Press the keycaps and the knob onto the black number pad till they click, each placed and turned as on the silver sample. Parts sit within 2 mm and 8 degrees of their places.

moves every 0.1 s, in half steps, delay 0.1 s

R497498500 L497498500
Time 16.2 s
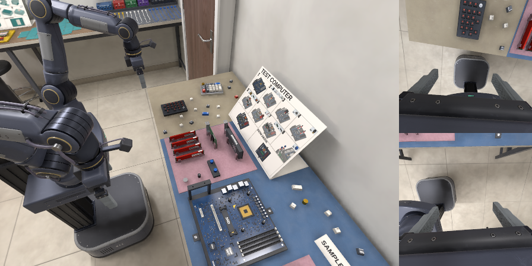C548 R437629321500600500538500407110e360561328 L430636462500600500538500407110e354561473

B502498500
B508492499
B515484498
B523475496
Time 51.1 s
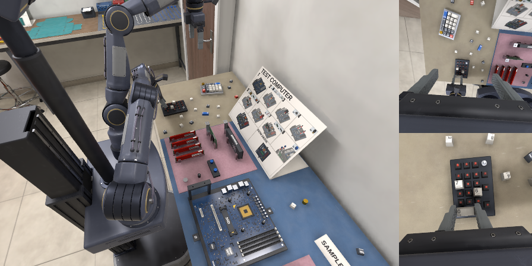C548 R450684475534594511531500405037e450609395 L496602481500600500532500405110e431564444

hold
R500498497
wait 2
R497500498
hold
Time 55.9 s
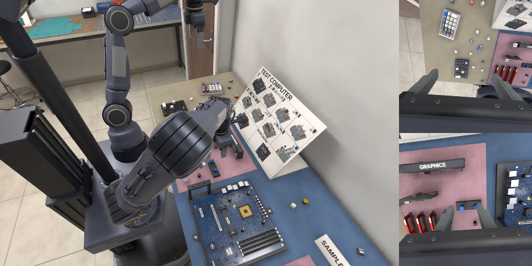C548 R524664372507600502531500405047e492570305 L496601481500600500532500405110e430564445

R576490397497500508500
R569486406497500508500
R546490437496500505500
R523496467
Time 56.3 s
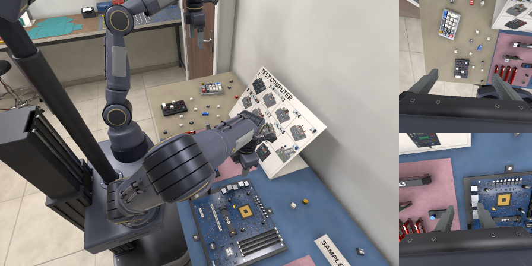C548 R540661351501600501530501405047e492571297 L496601481500600500532500405110e430564445

R508498486
R501498496500500500500
hold
hold
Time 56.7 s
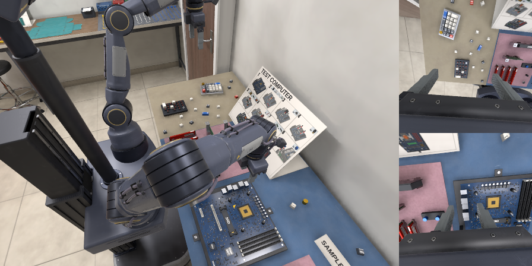C548 R542661349500600500531500405047e492571297 L496601481500600500532500405110e430564445

hold
hold
R499498502
hold
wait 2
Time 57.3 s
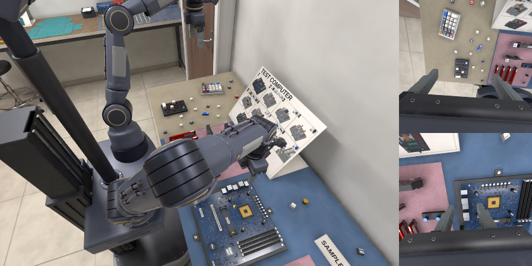C548 R542661349500600500531500405047e492571297 L496601481500600500532500405110e430564445

L509514502501500498460
L522534507500500497460
L543566513501500496460
L562592517502500494500
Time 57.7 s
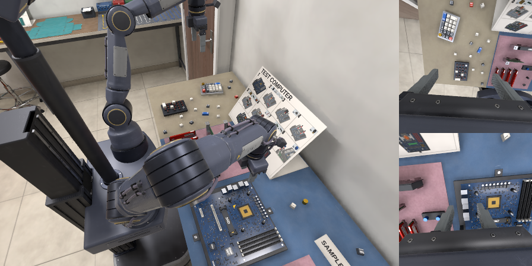C548 R542661349500600500531500405047e492571297 L502609483501600500532500405109e433565446

L571608519503500492500
L573608520503500492460
L573610520503500492460
L573608520502500491462
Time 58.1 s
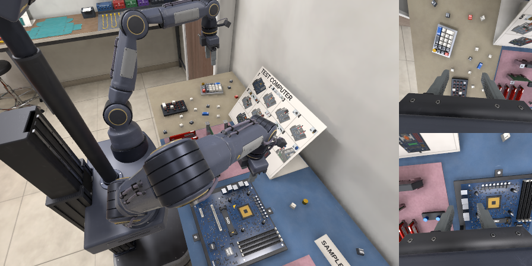C548 R542661349500600500531500405047e492571297 L517632487505600502532500405052e444571449

L573608520502500491500
R497500500 L574606521504500491500
L574606521504500491500
L573606520503500492500
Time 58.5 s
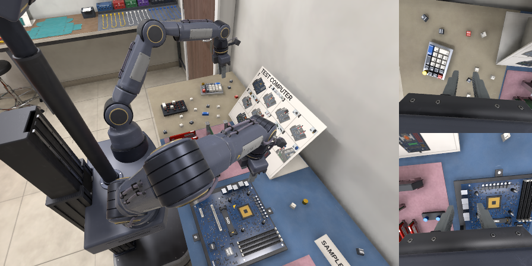C548 R542661349500600500531500405047e492571297 L533655492511599504532500405028e458581454

L571606522503500492500
L573604520504500491500
L568590519503498492500
L562578517503498492500
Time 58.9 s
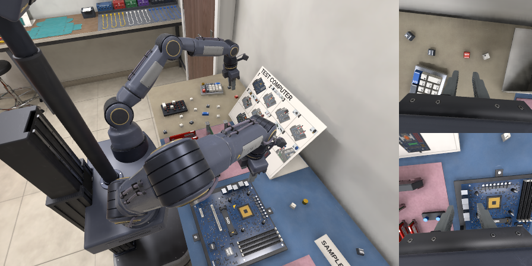C548 R542661349500600500531500405047e492571297 L548677496515599505532500405028e472598458

L543558513502500494500
L522546507
L508538503
L503534500
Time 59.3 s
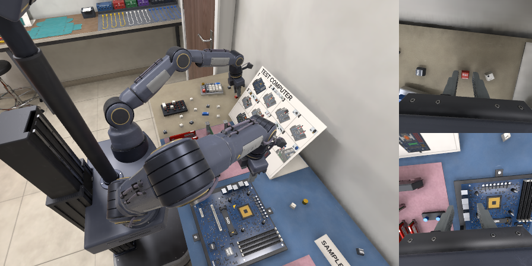C548 R542661349500600500531500405047e492571297 L554688498517598506532500405028e477609459

L500520500
L498506499501500498500
hold
hold
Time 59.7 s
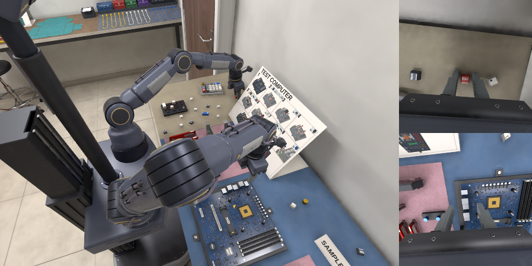C548 R542661349500600500531500405047e492571297 L554691498518598506532500405028e477610459

L498498499500500500488
hold
hold
hold
L498496499
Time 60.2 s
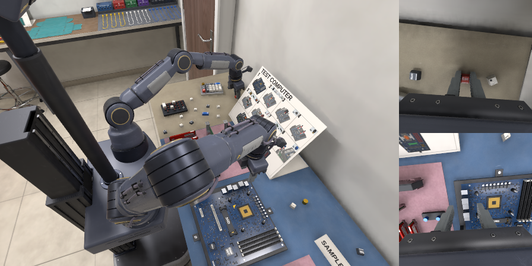C548 R542661349500600500531500405047e492571297 L555691498518598506532500405018e478610459

L498478499
L494458498
L481442495
L460436493
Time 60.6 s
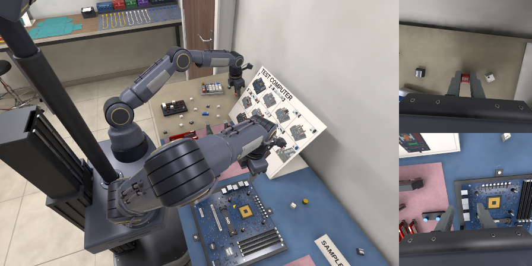C548 R542661349500600500531500405047e492571297 L553684498518598506532500405018e475605459

L426440489
L395452483
L377472480
L373488479500502500500
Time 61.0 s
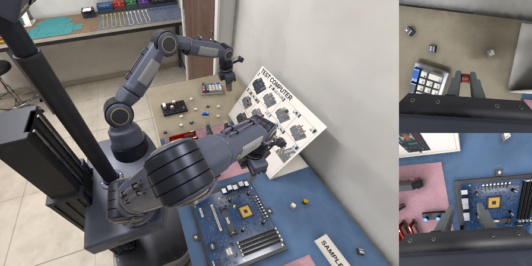C548 R542661349500600500531500405047e492571297 L537675495518598506532500405018e464590458

L373498479
L376500478
L376500478
L377500480
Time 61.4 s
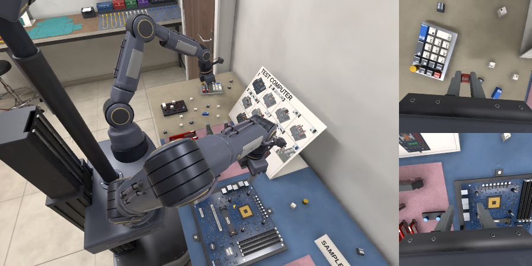C548 R542661349500600500531500405047e492571297 L508674490519598507532500405018e440572455

L376498478
L380500479499502502500
L385510480
L396522481
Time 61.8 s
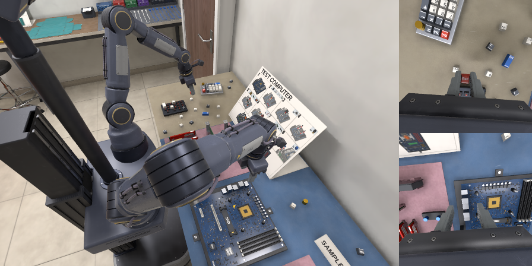C548 R542661349500600500531500405047e492571297 L483675486519598506531500405018e423565450

L430532487
L462536494
L484526498
L494508498
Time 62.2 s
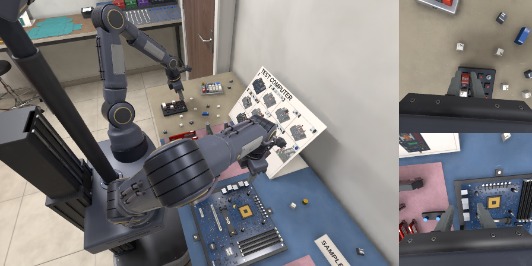C548 R542661349500600500531500405047e492571297 L473682485518598506531500405018e421565450

hold
hold
L498506499
L500514500
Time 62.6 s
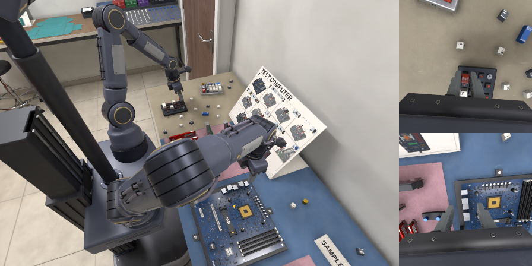C548 R542661349500600500531500405047e492571297 L473682485518598506531500405018e421565450

L498514499
L498508499
L498504499
hold
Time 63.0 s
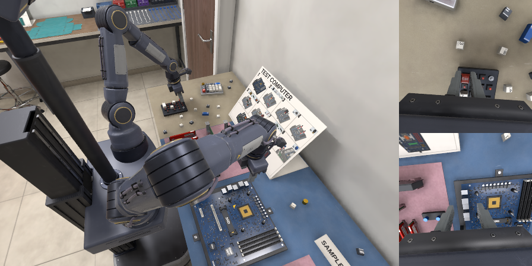C548 R542661349500600500531500405047e492571297 L473685485518598506531500405018e422566452

hold
hold
L500498497500500500510
hold
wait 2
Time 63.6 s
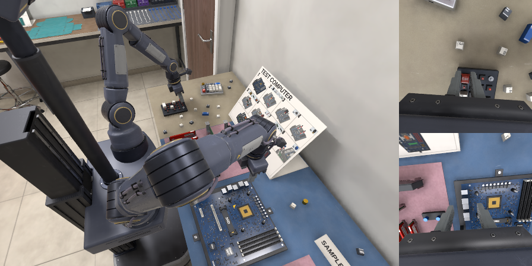C548 R542661349500600500531500405047e492571297 L473685484518598506531500405022e422566452

hold
hold
L497492500
L497482500
L497478510
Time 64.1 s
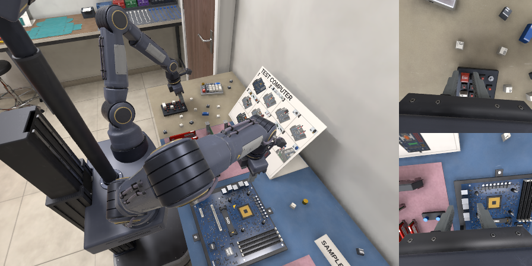C548 R542661349500600500531500405047e492571297 L473684484518598506531500405028e422566451

L497484528
L495498529
L496512515
L498512503
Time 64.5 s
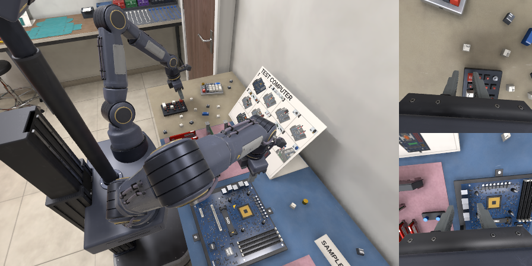C548 R542661349500600500531500405047e492571297 L472682489518598506531500405028e422566452

L498506499
hold
hold
L498492499
L501478498
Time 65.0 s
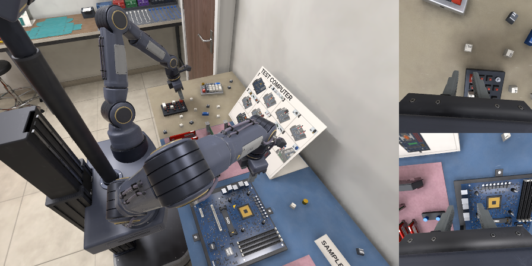C548 R542661349500600500531500405047e492571297 L472683489518598505531500405028e422566452

L517456498501506498500
L538448496501514498500
L576462493501526498500
L612486492501538496500
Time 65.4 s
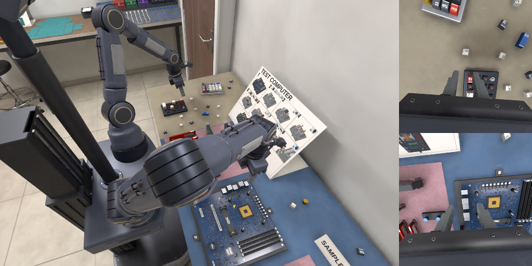C548 R542661349500600500531500405047e492571297 L478674489519598505524500403028e422565451

L624500492501544496500
L630500491501546496500
L628498490501544496500
L626498490499544494500
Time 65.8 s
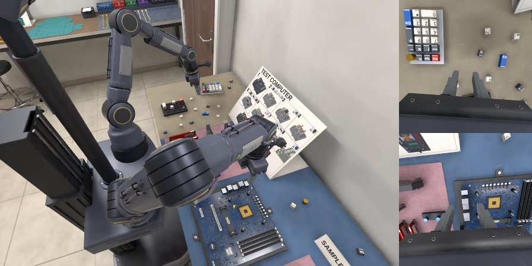C548 R542661349500600500531500405047e492571297 L505674487522598498492500400028e437573458

L626498490499544494500
L626498490499544494500
L626498490499542494500
L626504490498542496500
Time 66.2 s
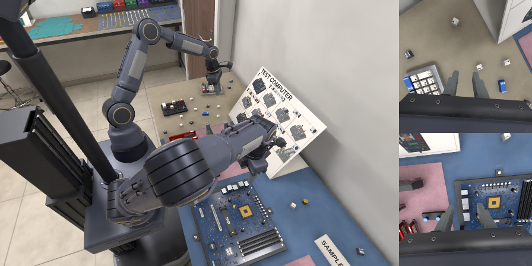C548 R542661349500600500531500405047e492571297 L532674485523597490461500408028e455587463

L614528492498540496500
L605554494499536494500
L574558496501526496500
L542548497500514497500
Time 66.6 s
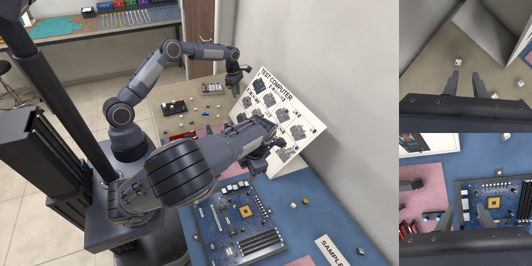C548 R542661349500600500531500405047e492571297 L555682484521596482437499422028e474610463

L517540501501506498500
L504540501
L500526500
L497510500
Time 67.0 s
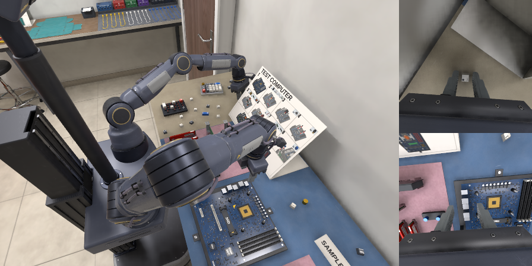C548 R542661349500600500531500405047e492571297 L559690483520596481433500426028e477616463

hold
hold
L498500499500500500488
hold
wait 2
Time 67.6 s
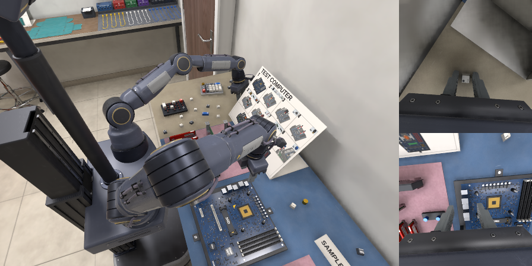C548 R542661349500600500531500405047e492571297 L559691483520596482433500426028e477617463

hold
hold
L497494498
L497476498
L491454498
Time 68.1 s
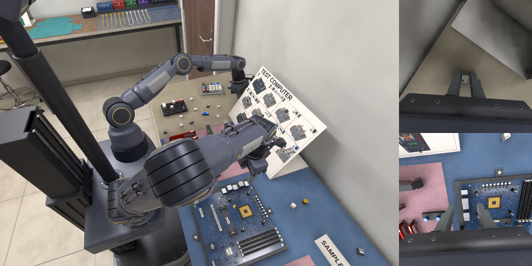C548 R542661349500600500531500405047e492571297 L559690483520596482433500426018e477616463

L475438496500502500500
L450432492500506500500
L415432486500512500500
R498498499 L386444481500516500500
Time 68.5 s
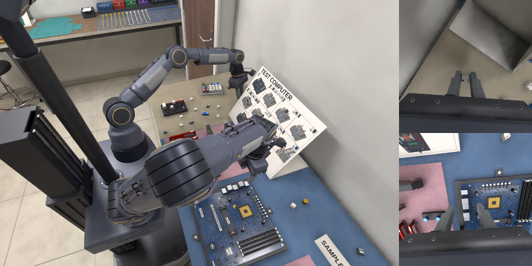C548 R542661349500600500531500405047e492571297 L552678482520596481431500428018e467600465

L376468478498518499500
L376490478498518499500
L377498480499518502500
L375498480499518502500
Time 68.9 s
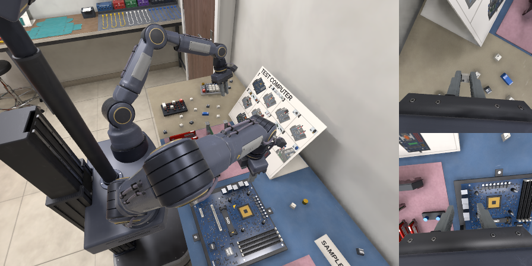C548 R542661349500600500531500405047e492571297 L527673478518596479423501437018e446583466

L377498480499518502500
L377500480500518500500
L376500478500518500500
L377498480499518502500
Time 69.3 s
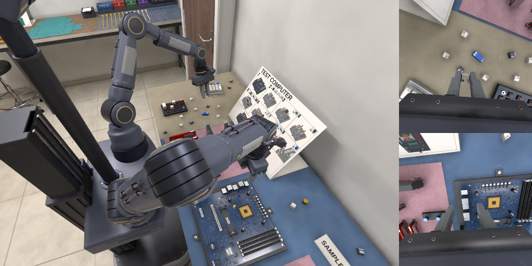C548 R542661349500600500531500405047e492571297 L501673474515596477415501447018e428573462

L379498481499518502500
L375500480499518502500
L377500480500516500500
L377506480502516501500
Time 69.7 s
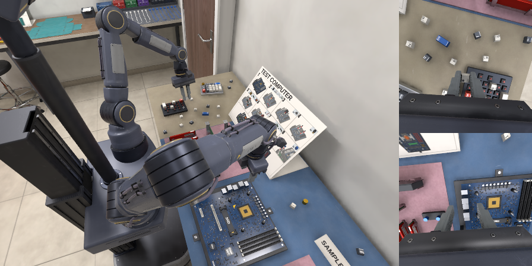C548 R542661349500600500531500405047e492571297 L479673471512596475410500457018e417568455

L387520480499516502500
L405534483499514502500
L439540491500510500500
L468536496
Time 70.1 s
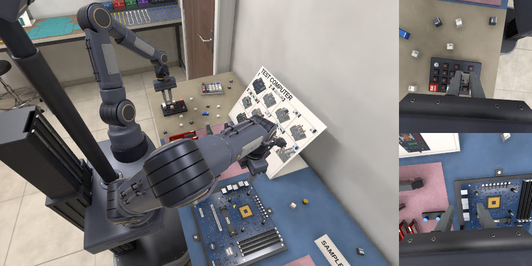C548 R542661349500600500531500405047e492571297 L455677467510596474406500467018e409563447

hold
L496504499
hold
hold
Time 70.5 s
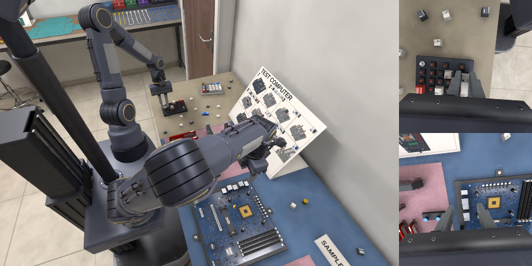C548 R542661349500600500531500405047e492571297 L451681466509596474405500469018e409564449

L500508497
L500514497
L500514497
L498508499
hold
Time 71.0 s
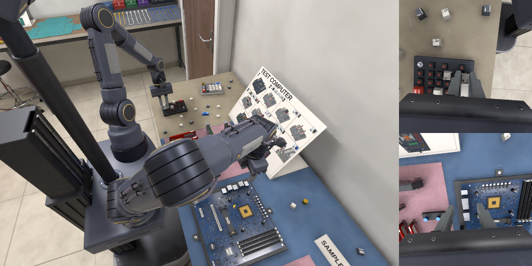C548 R542661349500600500531500405047e492571297 L452684466509596474405500469018e410565451

hold
hold
L498500499500500500510
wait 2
L498498499
hold
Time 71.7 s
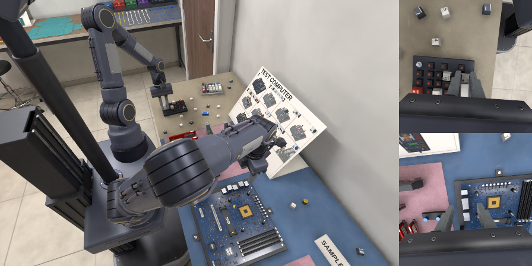C548 R542661349500600500531500405047e492571297 L451684466509596474405500469028e410565451

hold
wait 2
L497488498
L494478495
L483478489
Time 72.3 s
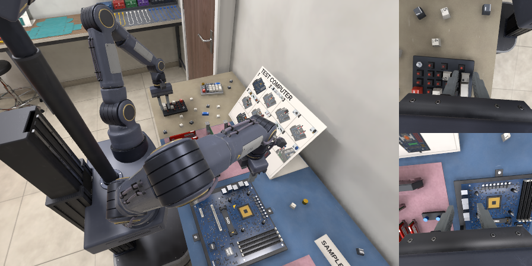C548 R542661349500600500531500405047e492571297 L451684466509596474405500469028e410565450

L472490484
L477504487
L489514494
L498512499
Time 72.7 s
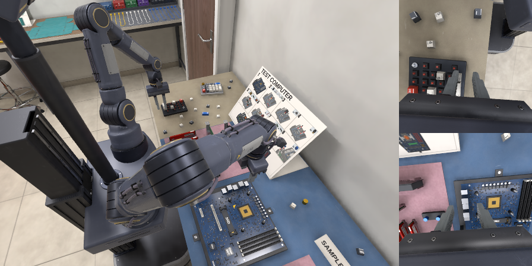C548 R542661349500600500531500405047e492571297 L447682464509596474405500469028e408563446

hold
hold
L499492502
L503478500
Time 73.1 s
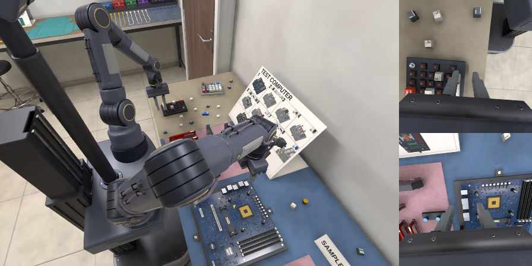C548 R542661349500600500531500405047e492571297 L447682464509596474405500469028e408563446

L518460496502502501500
L539454492502504501500
L578468489502508501500
L614488486502510501500
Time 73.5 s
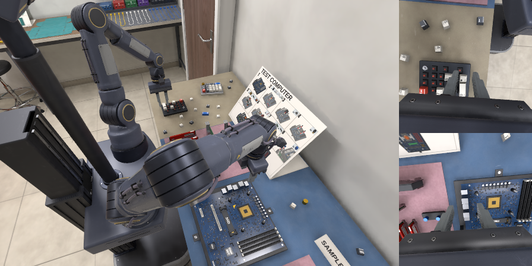C548 R542661349500600500531500405047e492571297 L456674463507596475404500472028e408562444

L631498484504512501500
L637498481504512501500
L635498482506512499500
L635500482506512499500
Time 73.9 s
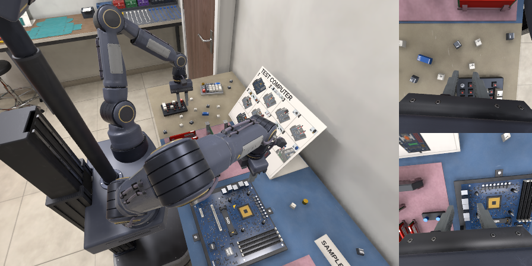C548 R542661349500600500531500405047e492571297 L481674460504597476402499480028e418567454

L632500482504512498500
L635504482503512500500
L625528485506512499500
L612554485506510499500
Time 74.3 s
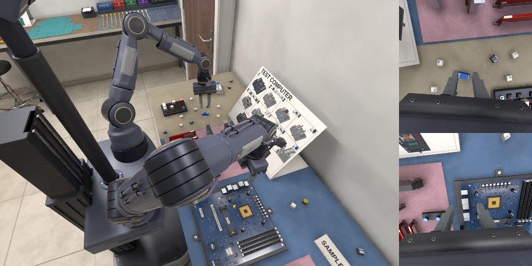C548 R542661349500600500531500405047e492571297 L512677456501598479401499490028e444579463

L577560488
L542550494501504498500
L513540500
L502536501
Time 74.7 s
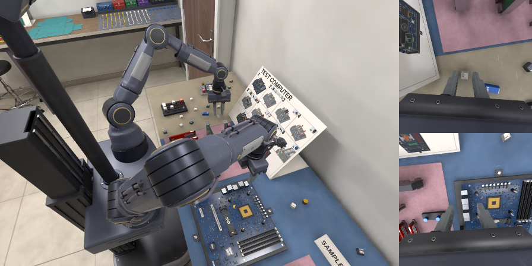C548 R542661349500600500531500405047e492571297 L524687454501598481400499493028e455588464

L497522500
L497506500
hold
hold
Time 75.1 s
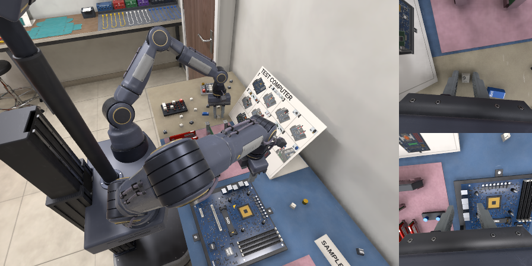C548 R542661349500600500531500405047e492571297 L524691454501598481400500493028e457590464

L497498500500500500488
hold
L498498499
hold
L498496499
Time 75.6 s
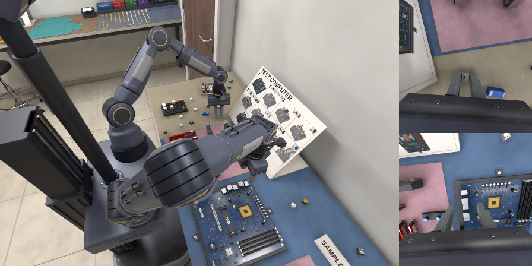C548 R542661349500600500531500405047e492571297 L524691454501598481400500493018e457590465

L498480499
L494460501501498498500
L485444503501486498500
L467438507500472500500
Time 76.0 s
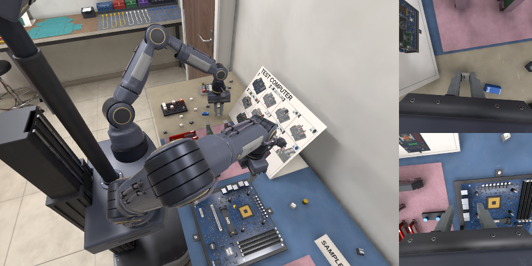C548 R542661349500600500531500405047e492571297 L522684455502598481401500489018e453586463

L437446517499446502500
L409460527500422500500
L396480531500408500500
L396492531500408500500
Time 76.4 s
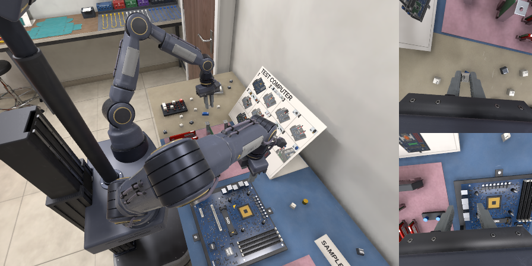C548 R542661349500600500531500405047e492571297 L509676459510598484414501449018e441576460

L397498532499408502500
L396500531499408502500
L397500530500410500500
L394500530500408500500
